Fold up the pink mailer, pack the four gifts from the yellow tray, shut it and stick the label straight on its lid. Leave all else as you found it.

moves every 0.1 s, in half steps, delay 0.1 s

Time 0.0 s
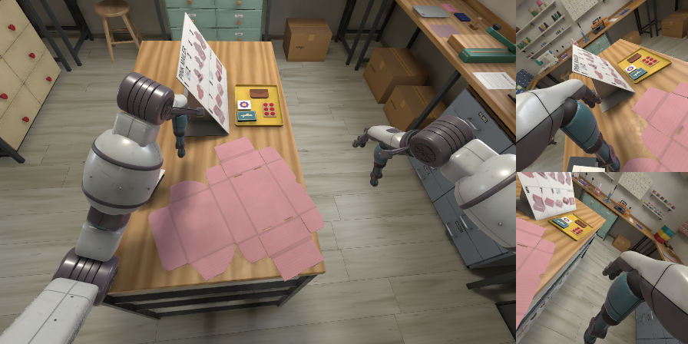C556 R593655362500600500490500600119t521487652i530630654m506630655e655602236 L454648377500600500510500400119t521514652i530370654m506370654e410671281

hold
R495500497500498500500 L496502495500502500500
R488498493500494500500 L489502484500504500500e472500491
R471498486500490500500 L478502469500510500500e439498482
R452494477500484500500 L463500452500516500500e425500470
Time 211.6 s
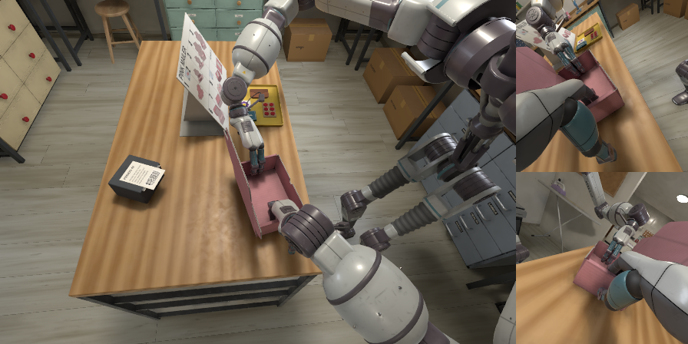C556 R509687380510596473532471410004t526564647i531590656m505589657e546592500 L533687317503599487530486406095t521500653i530385655m506383654e618644225

R494496513
R494496513 Li500501500
R495496511 Li499501500m499497501
Lm499499501
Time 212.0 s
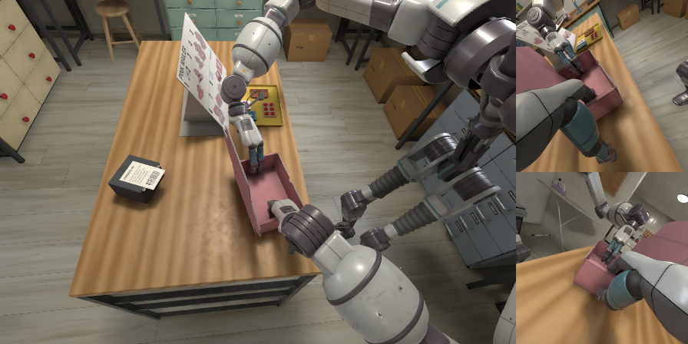C556 R509687382509596473532472410004t526565647i531590656m505589657e547592501 L533687317503599487530487405098t521500653i530384655m506377654e619644225

Lm500501502
Lm500503502
Lm500504502
Lm500505501
R498498501502500501500 Lm500506501
R498500499510500503500 Lm500507501
R499498498515500505500 Lm500508501
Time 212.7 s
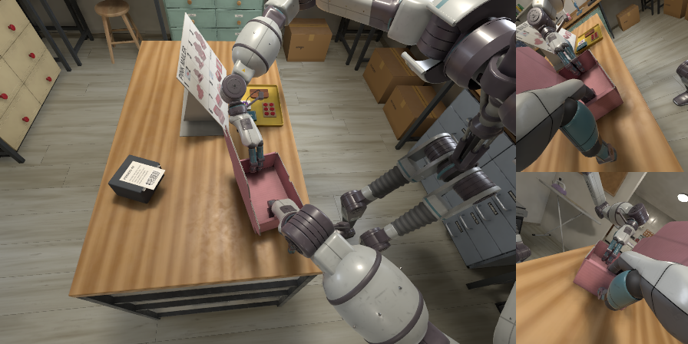C556 R509687382509596474532473409004t526565646i531590656m505589657e547592501 L532687318503599488530487405098t521500653i529384655m505378654e619645225

R501500496517500505500 Lm500509501
R502500494517500505500t502516490 Lm501509501
R502502494519500506500t502518489 Lm501508501
R502502494519500506500 Lm501507501
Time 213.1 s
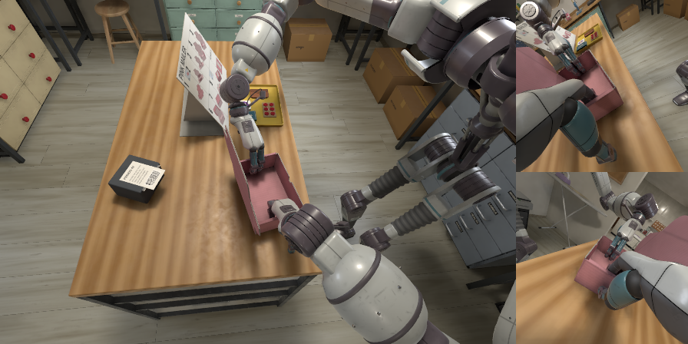C556 R509687382505599485533484407002t526567645i531591656m505590657e544587499 L533687318503599487530487405096t521500653i529384655m505382654e618645225

R502502492517500505500m500492498
R500504494513502504500i500492499e485472481
Re489482486
Li501499500m500502501
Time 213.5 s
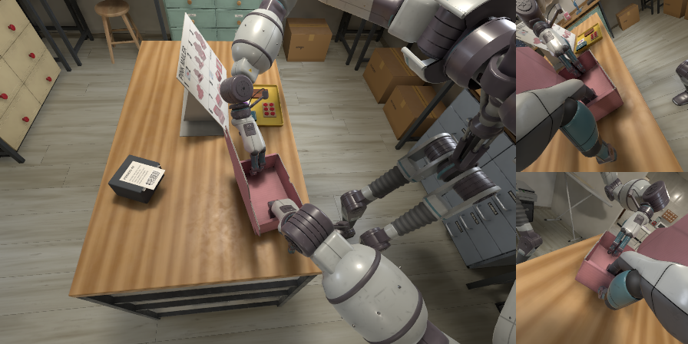C556 R509687382502600495534495406003t526568645i531591656m505591657e541581495 L533687318503599487530487405094t521500653i529385655m506386655e618645226

Lm500501501
hold
R501506496t501513493i500494500m500494499 Lm500500501
R502504492t500504498i500498500m500498500
R504500487t500500499i500501500m500501500 Lm500499501
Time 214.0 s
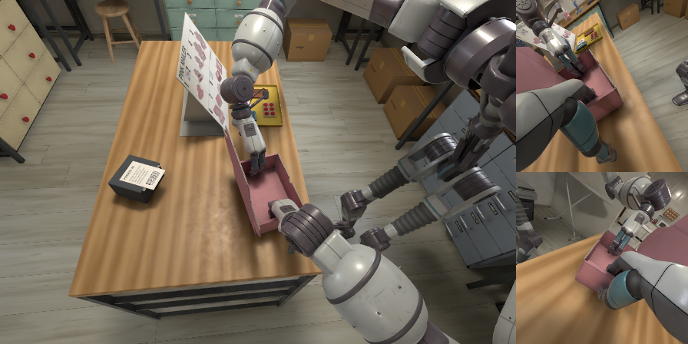C556 R509687382502600496533496406004t526567646i531591657m504591657e541580495 L533687318503599487530486406094t521500653i530384655m506386655e618645225

R505496483t500500499 Lm499498501
R506494481t500501499i500502500m500502500
R506492481t501502499i500502500m500502500 Li500499499m499496500
R505484483t501503498i500504500m500504500 Lm499495500
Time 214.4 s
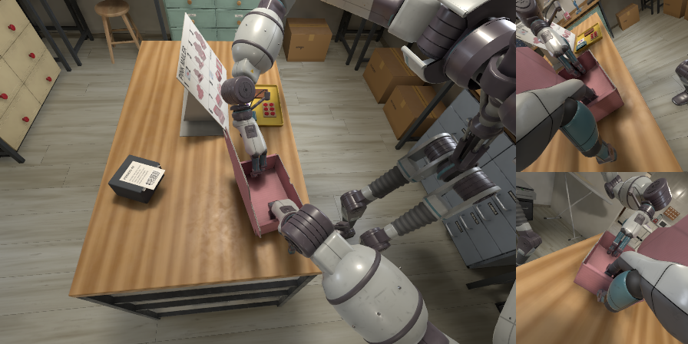C556 R510686379502600497533496406012t525560648i531593657m504592657e540579493 L533687317503599487530486406093t521500653i530385655m506388655e618645225

R504464487t499490501i500504499m501504499 Lm500493500
R502442492t497475503i499503498m501505498 Li500497500m500492501
R501430498t497464503i499504498m501506498 Lm500491501
R499430502t497470502i499505499m500507498e514470515 Lm500491501
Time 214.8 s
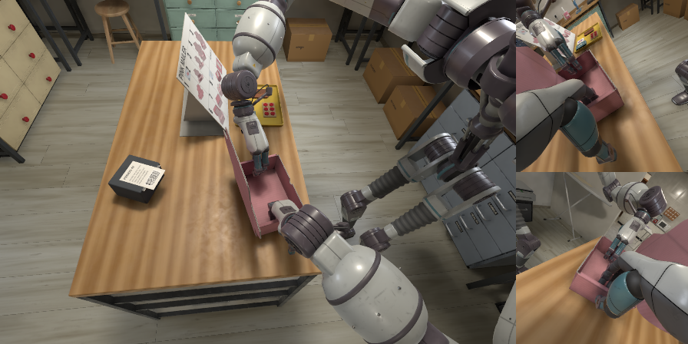C556 R511677377501600497533497406036t523541651i530597655m505598656e540576493 L533687317504599487530486406093t521500653i530384654m506387654e618645225

R499432504t499486501i500503500m500503499e515468513 Lm500491500e495502503
R498436501i500499500m500500499e512472510 Lm500490500
R494454498t500501501m500498500
Ri500497500m500497500 Li500500501
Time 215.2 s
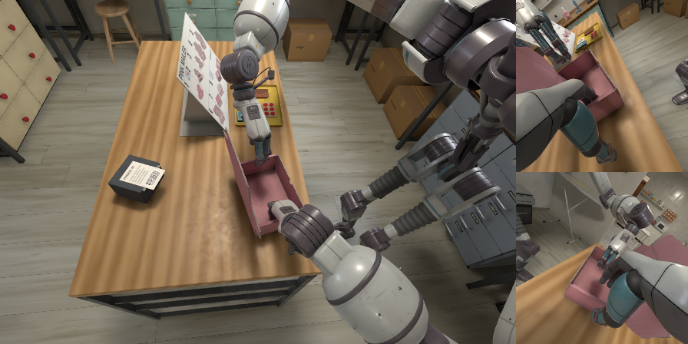C556 R510663378501600497533497406060t521520653i530600655m505602654e543570496 L533687317503599487530486406096t521500653i530383654m506384654e618645225

Ri500497500m500497500 Lm500492501
Ri500497500m500497500 Li500501500
Rm500497500
Rm500497500
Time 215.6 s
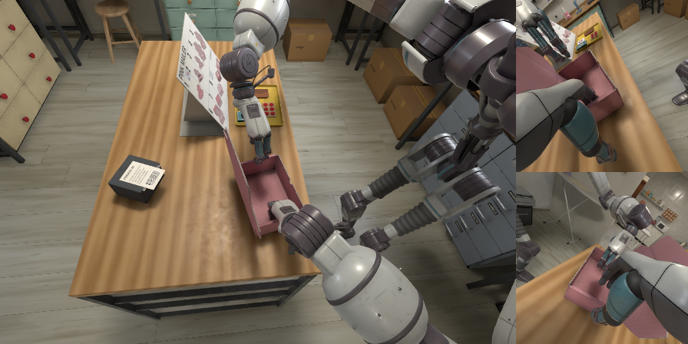C556 R510663378501600497533497406056t521521653i530596655m505598654e543570496 L533687317503599487530486406096t521500653i530384655m506383654e618645225

hold
R498502501
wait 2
R498502501t500499500 L502512501
R498502512t500495500i500504500m500504500 L502508501
R498500527500502500500t500492500i500507500m500507500 L501500502
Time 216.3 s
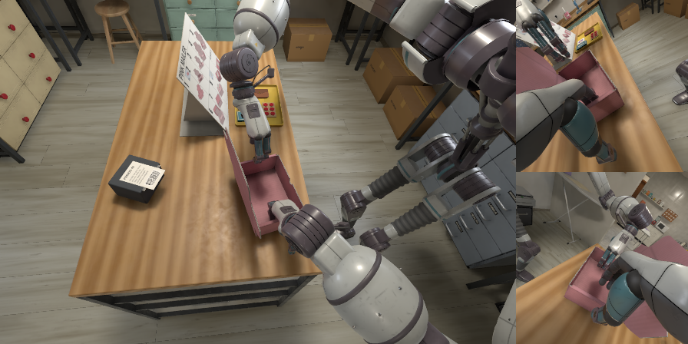C556 R510663378501600497533497406054t521521653i530596655m506596654e543570497 L533687317503599487530486406096t521500653i530384655m506383654e618645225

R499498552500504500500t500490500i500510500m500510500 L501486504m500494501
R501496573500504500500t500490500i500510500m500510500 L500470508
R506494592500506500500e571534571 L498456508m500503500
R508494600502506501500 L498450508m500506499
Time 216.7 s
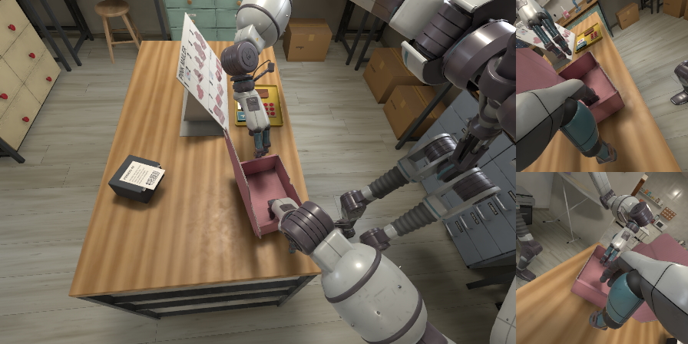C556 R510663387501600497531497405076t521510653i530606655m505606654e550572504 L533684318504599486530485406099t521500653i530384655m506377655e616644225

R508498605502508501500 L496450507m500506499
R507498602502506501500 L496452507
R507496602502506499500 L497454503
R505494604502506499500 L502458499m500501500
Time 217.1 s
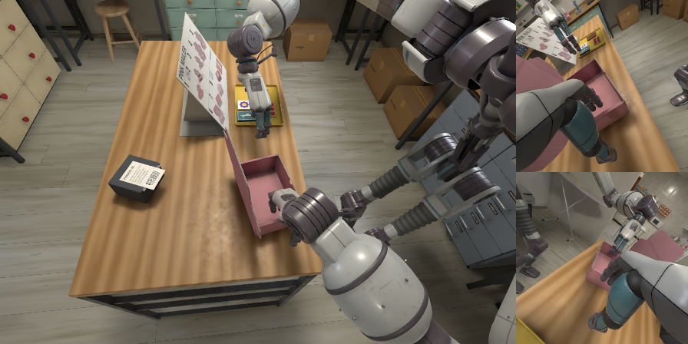C556 R512662407500600497527497404082t521507653i530609655m505609654e566578518 L532674319504599485530484406096t521500653i530384655m506383654e613640226

R504498604502508499500 L507466490506500502500
R505504602502508501500 L512474481513498504500
R504508599502506501500 L517484472517498505500
R501512601502506499500 L521488465519498506500
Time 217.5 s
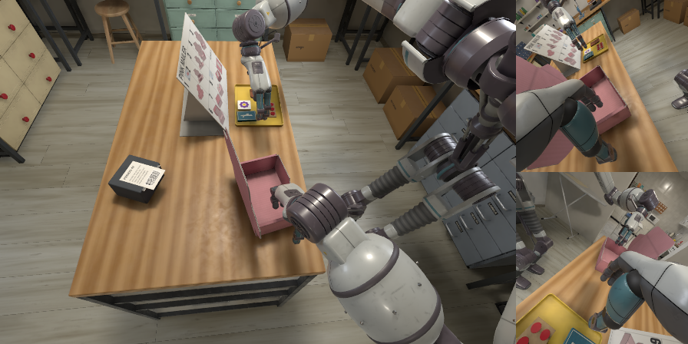C556 R513662428500600497522497402082t521507653i530609655m505609654e583584528 L533667318503599489530489405095t521500653i530384655m506384654e615638223

R501516601502506499500 L520492460519498506500
R503518603502506499500 L520494460519498506500
R503518603502506499500e559526518 L520496462519500506500
R503520601502508499500 L520496462519500506500e566490474
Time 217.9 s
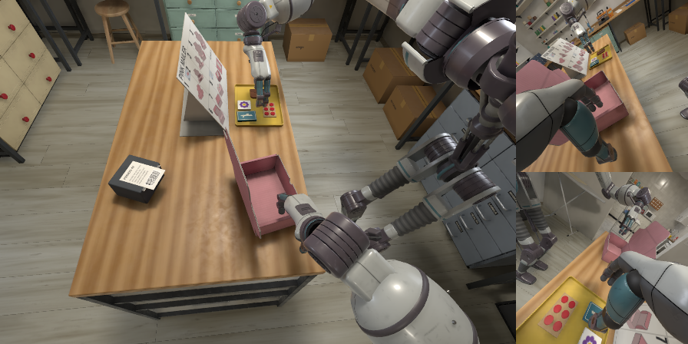C556 R514664448500600498518498402082t521507653i530609655m505609654e596588533 L537665311499600502532502405095t521500653i530384655m506384654e628638217

R500520598504508499500e547524510 L518494461519498506500
R497516595504506501500 L516490459519498506500
R498520591502506501500 L520500462518500503500
R500522584502506499500 L517500465515500505500
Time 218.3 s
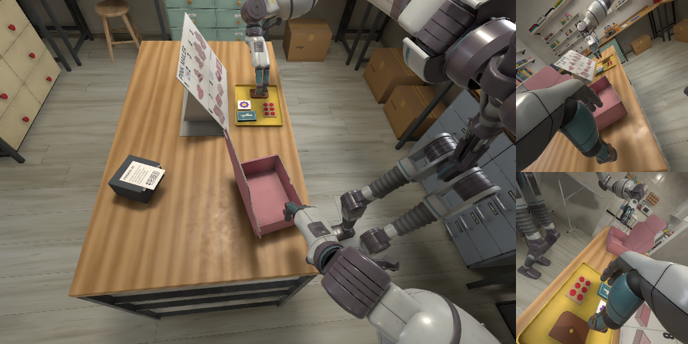C556 R514668468500600499513499401082t521507653i530609655m505609654e607593536 L540663304494599515532516407095t521500653i530384655m506384654e642635212

R501516561 L511498476511498503500
R501510538 L508500486508498500500
R499504518502502501500 L502500492504500499500
L501502498
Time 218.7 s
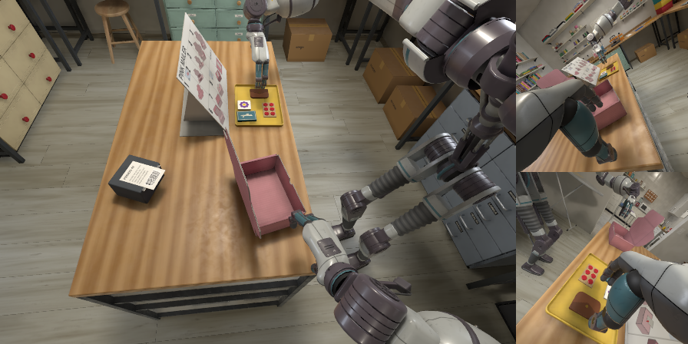C556 R514671482500600499510499401082t521507653i530609655m505609654e611594537 L543662299491597524532525409095t521500653i530384655m506384654e650634210

hold
hold
hold
hold
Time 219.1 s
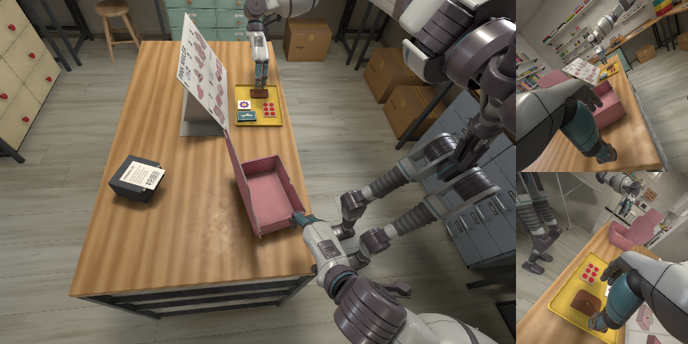C556 R514671482500600500509500400082t521507653i530609655m505609654e611594537 L543662299492597525532526409095t521500653i530384655m506384654e650634210

hold
R502500499
hold
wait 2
R502526499t500502500i500499500m500498500
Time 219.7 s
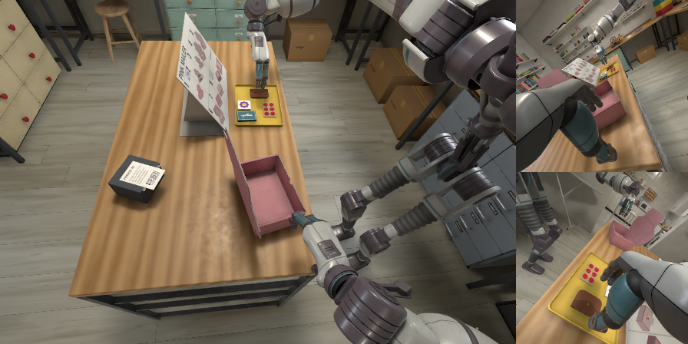C556 R514671482500600500509500400082t521507653i530609655m505609654e612594537 L543662299492597525532526409095t521500653i530384655m506384654e650634210

R505552497500502500500t500505500i500495500m500495500
R507568498t500505500 L500500500
R504562499t500504500i500495500m500495500
R502550501t500504500i500496500m500496500
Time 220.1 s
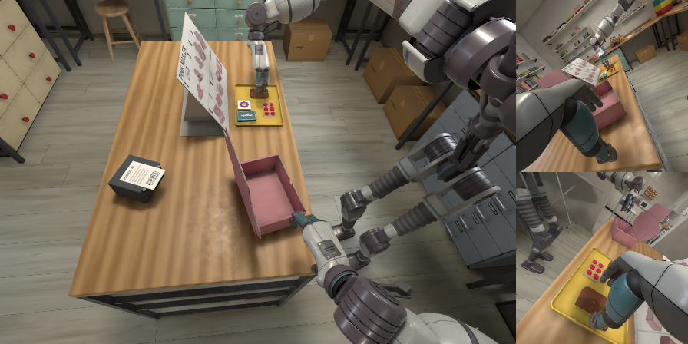C556 R515681482500600500508500400073t521511653i530605655m505605654e610593537 L543662299492597524532526409095t521500653i530384655m506384654e650634210

R502538501t500502500i500498500m500499500
R501526498t501511500i500493500m500497500
R501516498t500501500i500499500m500499500e490490499
Rt500505500i500496500m500497500
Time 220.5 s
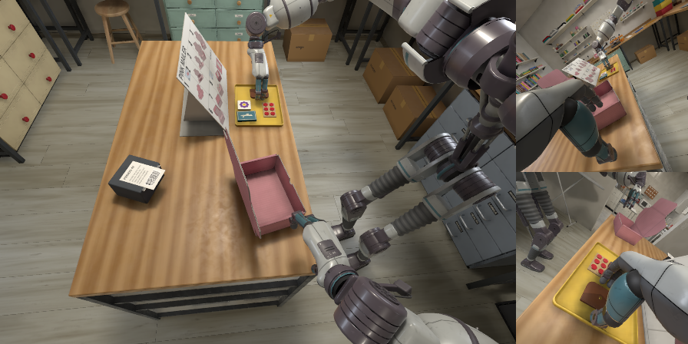C556 R515688482500600500508500400061t522518653i530599655m506601654e607592536 L543662299492597524532526409095t521500653i530384655m506384654e650634210

R500502500t499496500i500502500m501500500
Rt500497500i500502500
Rt500496500m500501500
hold
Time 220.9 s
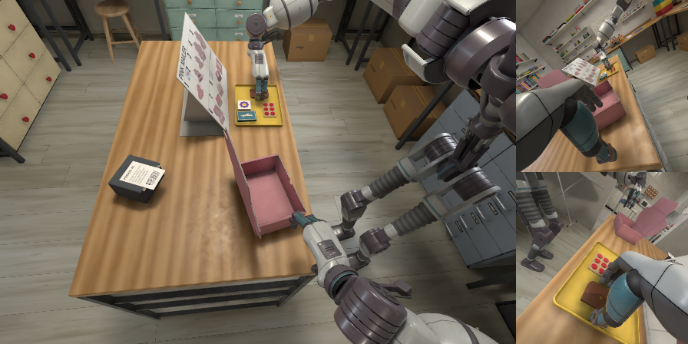C556 R515689482500600500508500400065t521515653i530601655m506601654e607591536 L543662299492597525532526409095t521500653i530384655m506384654e650634210

R500502500t500504500i500496500m500497500
R500504500t500505500i500495500m500495500
Ri500495500m500495500
Rt500505500i500495500m500495500
Ri500495500m500495500
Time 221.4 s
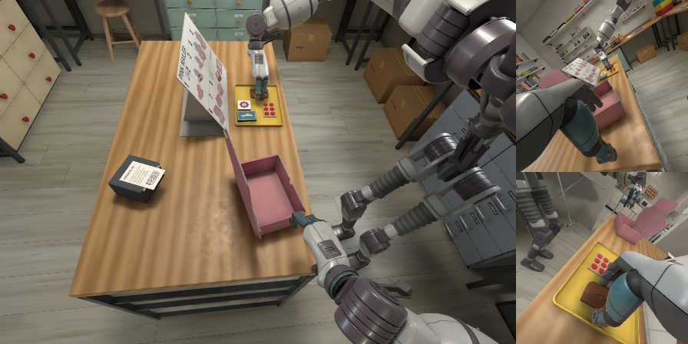C556 R515689482500600500508500400058t521518654i530597655m506596654e606591536 L543662299492597525532526409095t521500653i530384655m506384654e650634210

Rt500504500i500495500m500495500
Rt500505500i500494500m500495500
Rt500500499i500494500m500501500
Rt500504499i500498499m500499499
Rt500510499i500495499m500497499
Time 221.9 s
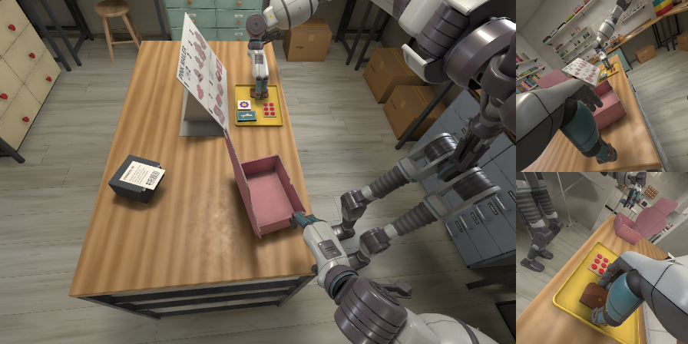C556 R515689481500600500508500400053t521519653i530592655m506592655e606591536 L543662299492597525532526409095t521500653i530384655m506384654e651634210

Rt501516498i500492498m500495499
Ri500491498
Rt501515498i500490498m500495499
Rt501512498i500492499
R500496500t501507500i500495500m500497500
R501488502t500506500i500496500
R499482502
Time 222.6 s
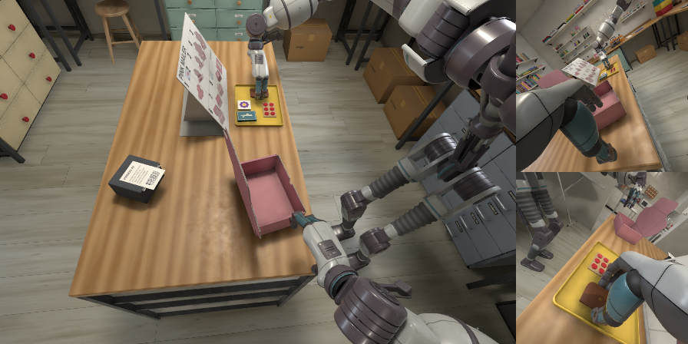C556 R515688482500600500508500400050t521521653i530591655m506591654e607591536 L543662299492597525532526409095t521500653i530384655m506384654e650634210

R499478502t500507499i500496499m500497499
R500474500t500505499i500496499m500497499
R500468500t500505499i500496500m500497500
R498462499t500500501i500500501m500499501
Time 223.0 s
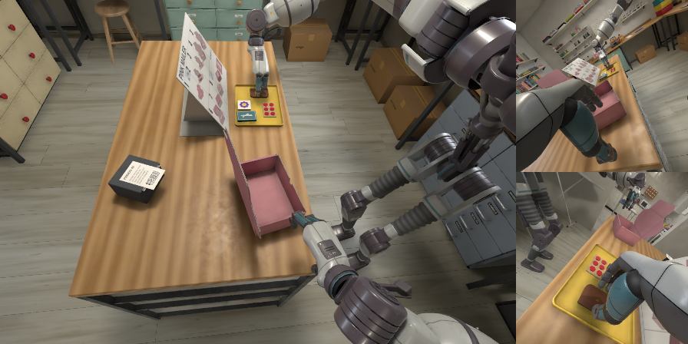C556 R515684482500600500508500400038t522528653i530586654m506587654e608591537 L543662299492597525532526409095t521500653i530384655m506384654e650634210

R499460498t500501501i500498501m500497501
R499472498t500502501i500496501m500496501
Rt500505500i500495500m500495500
Rt500505500i500494500m500494500
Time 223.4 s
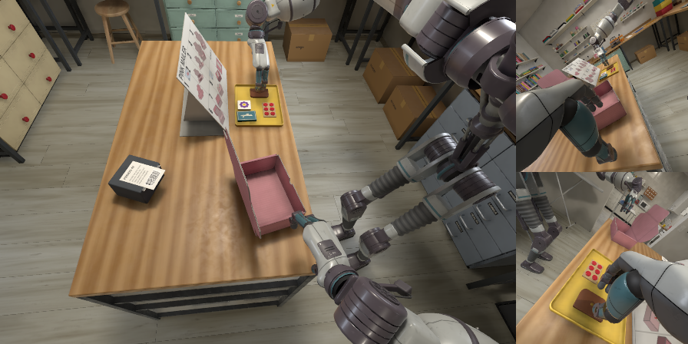C556 R515677482500600500508500400032t522531653i530583655m506584655e610591537 L543662299492597525532526409095t521500653i530384655m506384654e650634210

Rt500505500i500494500m500494500
Rt500504500i500494500m500495500
Rt500504500i500494500m500495500
Rt500501501i500500501m500495499
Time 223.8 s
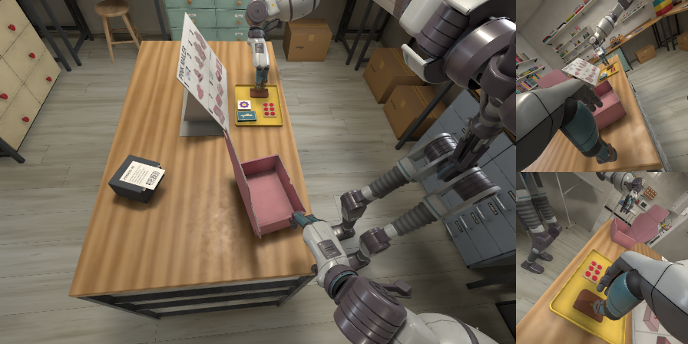C556 R515677482500600500508500400019t522537653i530575655m506577655e610591537 L543662299492597525532526409095t521500653i530384655m506384654e650634210

Rt499488502i499517503m500487489
Rt500473503i496533503m502478468
Rt500458499i495543499m502483450
Rt501465497i494529497m502493458
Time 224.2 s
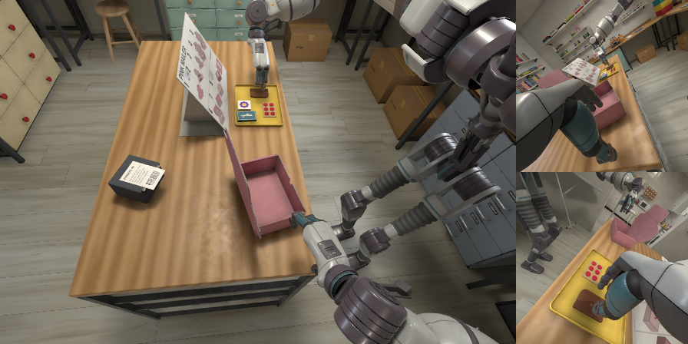C556 R515677482500600500508500400030t521525656i529592659m507559639e610591537 L543662299492597525532526409095t521500653i530384655m506384654e650634210

Ri495522495m500503474
Rt500488497m500503490
hold
hold
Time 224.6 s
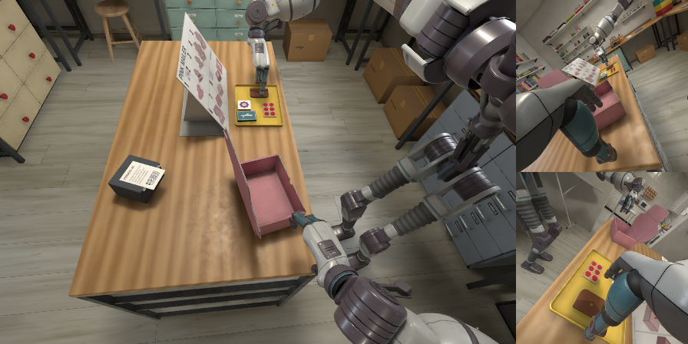C556 R515677482500600500508500400080t522490653i522626654m508554594e610591537 L543662299492597525532526409095t521500653i530384655m506384654e650634210

hold
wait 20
R499504502t500507502i500498501
R499508502t500510501i500495501
R499512502t500512501i500492501
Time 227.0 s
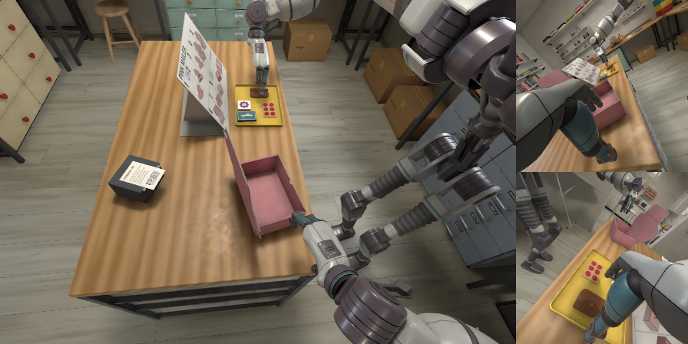C556 R515677482500600500508500400080t522490653i522626654m508554593e610591537 L543662299492597525532526409095t521500653i530384655m506384654e650634210

R499512502500502500500t500511500i500491500
R499512502t500510500i500490500
R499512502t500511500i500490500
R499510502t500510499i500490500
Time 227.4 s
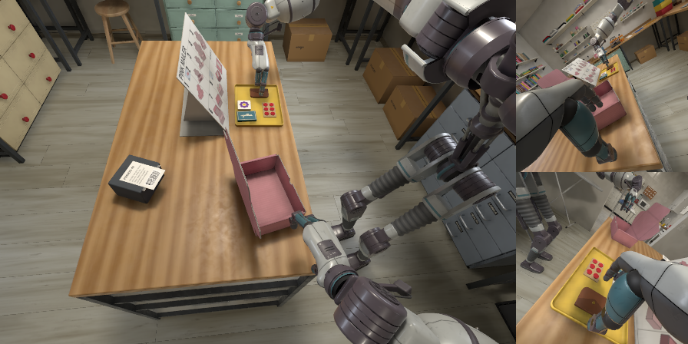C556 R515680482500600500507500400059t522505653i522613655m508554593e610591537 L543662299492597524532526409095t521500653i530384655m506384654e650634210

R501510504500502500500t500510493i500490496
R501510504t500506495i500492494
R501512502t500502495i500495494
R498512501i500498495
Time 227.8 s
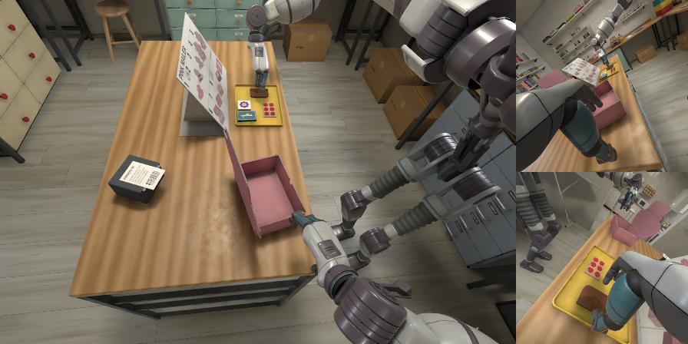C556 R515682483500600500506500400041t522516648i522600650m508554593e609591537 L543662299492597525532526409095t521500653i530384655m506384654e650634210

R498510501500502500500t500502497i500499500
R498506501t497501498i500500498
Rt500501498
hold
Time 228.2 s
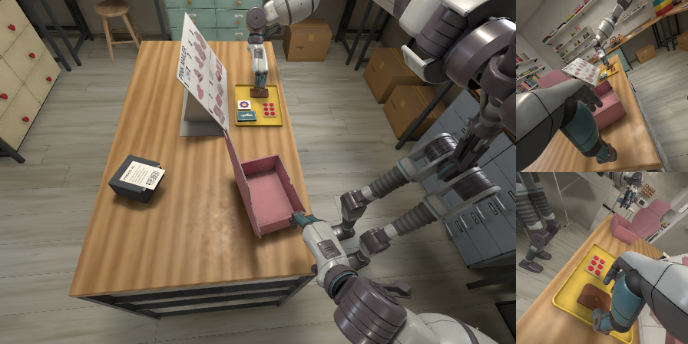C556 R515684483500600500506500400038t521518645i522598646m508554593e609590537 L543662299492597524532526409095t521500653i530384655m506384654e650634210

hold
R502508501t501501497i501498497
R501518502t501503498i500498500
R501524502t501507499i501493499m500500497
R500524500t500501497i500499498m500500499
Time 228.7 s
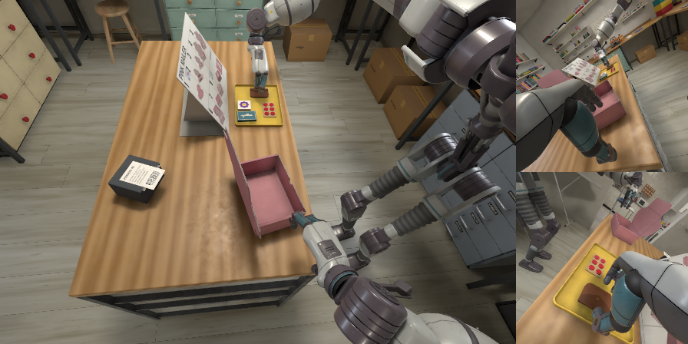C556 R515685483500600500506500400036t522519642i523597644m508554593e608590537 L543662299492597525532526409095t521500653i530384655m506384654e650634210

R499520498t500504499i501496498m500500499
R499518498t500508499i501492498m500500496
R501514498t501498500i500502500m500500501e496506499
R502510499t501500499i500500499m500499500
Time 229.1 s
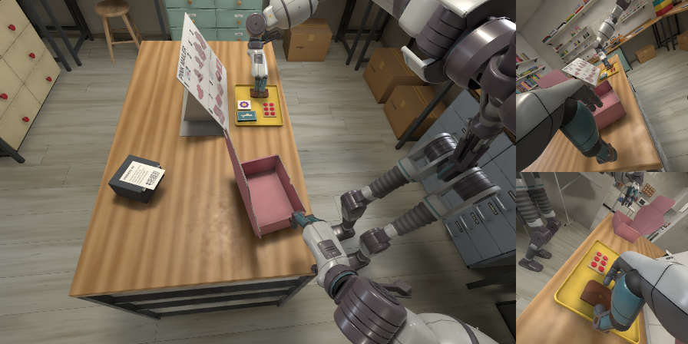C556 R515689483500600500506500400026t523526641i524590642m508555590e606590536 L543662299492597524532526409095t521500653i530384655m506384654e650634210

R503510497t500503498i500498499m500500497
R502510492t500496499i499507500m500500502
R501512490t500495499i499509500
R501512490t499495500i499511501
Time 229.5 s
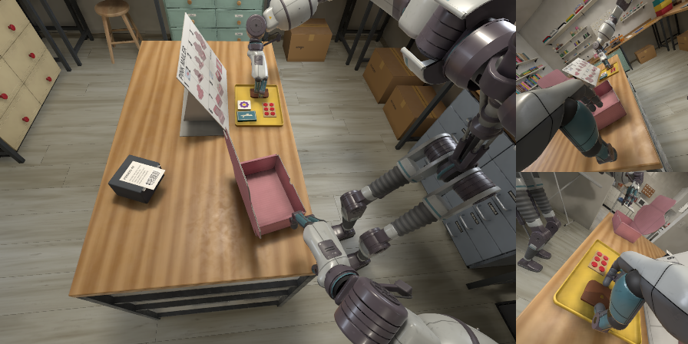C556 R515690482500600499506499400026t523525639i524589639m508554589e606591536 L543662299492597524532526409095t521500653i530384655m506384654e650635210

R500510492t500498500i499506501
Ri500499500
Ri500497500
hold
